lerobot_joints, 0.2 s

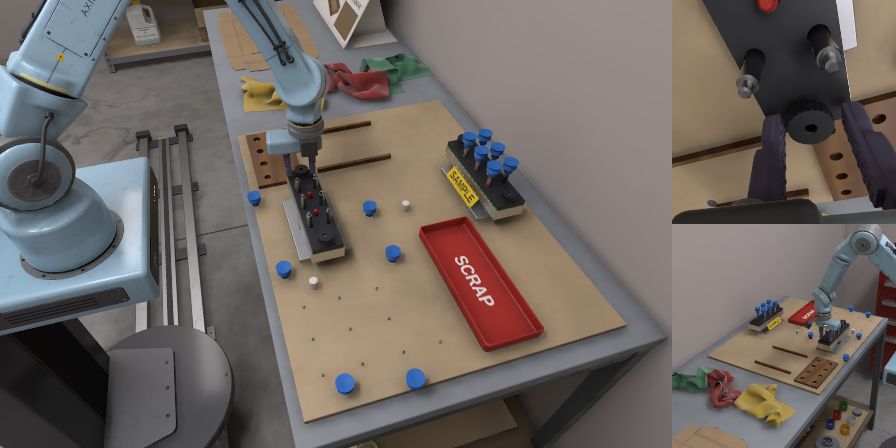R joints -29 42 -24 118 27 32 68, 501 88 96, 0 0 -100, -99 12 0, 36. Torso joints 530. Base. Camera 368 -617 683, 18 66 -73, 96 -27 -2
{"j1.pos": -29.1, "j2.pos": 41.8, "j3.pos": -23.5, "j4.pos": 117.6, "j5.pos": 27.1, "j6.pos": 31.8, "j7.pos": 67.6, "grip.pos": 50, "t1.pos": 530.3, "forward.pos": 0.0, "left.pos": 0.0, "turn_left.pos": 0.0}

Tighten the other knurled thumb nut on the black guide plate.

{"j1.pos": -24.5, "j2.pos": 40.5, "j3.pos": -16.1, "j4.pos": 117.5, "j5.pos": 17.7, "j6.pos": 29.2, "j7.pos": 49.4, "grip.pos": 50, "t1.pos": 530.3, "forward.pos": 0.0, "left.pos": -0.2, "turn_left.pos": 0.0}
